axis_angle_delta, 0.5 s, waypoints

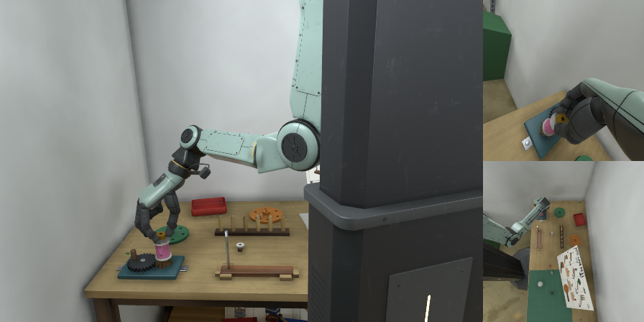R 377 335 873, 1 0 -100, -14 99 0, 18, tips 21 38 148, 31 75 149, 7 76 149, -13 52 68. Base. Camera -502 328 1321, 93 -24 -29, -26 -96 -5

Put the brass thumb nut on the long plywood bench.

position: 0.2 0.1 0.0; rotation: 0.00 0.01 1.00 50.3; gripper: 0.5; thumb: -0.2 2.4 -0.9; index: -0.2 -1.2 -0.4; middle: 0.0 -1.1 -0.5; ring: 0.0 0.0 0.0
base: 0.0 0.0 0.0
